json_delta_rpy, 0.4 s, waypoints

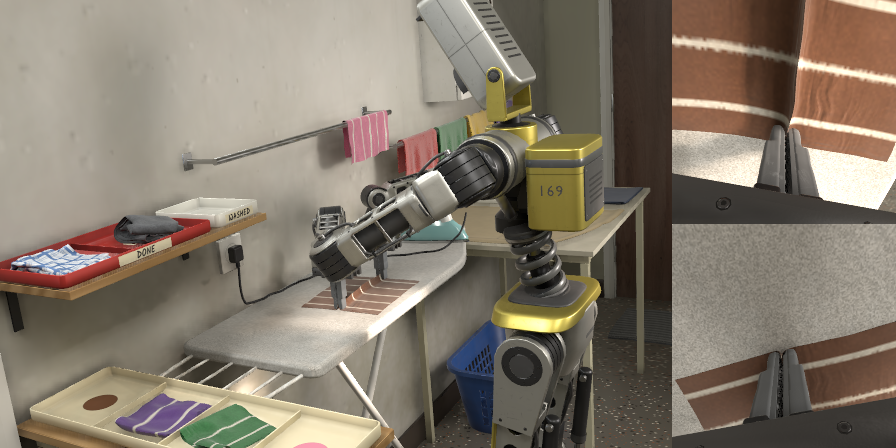R 481 -174 894, 0 0 -100, -100 0 0, 2. L 468 54 895, 0 0 -100, -100 0 0, 2. Base. Camera -519 1482 1513, 55 -80 -24, -84 -54 -10

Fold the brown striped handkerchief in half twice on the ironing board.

{"right": {"position": {"x": -14.9, "y": 0.8, "z": 36.0}, "rotation": {"roll": -0.4, "pitch": -0.1, "yaw": 0.5}, "grip": 0.00}, "left": {"position": {"x": -3.2, "y": -0.7, "z": 35.5}, "rotation": {"roll": 0.0, "pitch": 0.1, "yaw": 0.0}, "grip": 0.01}, "base": {"forward": -0.2, "left": -0.1, "turn_left": 0.0}}
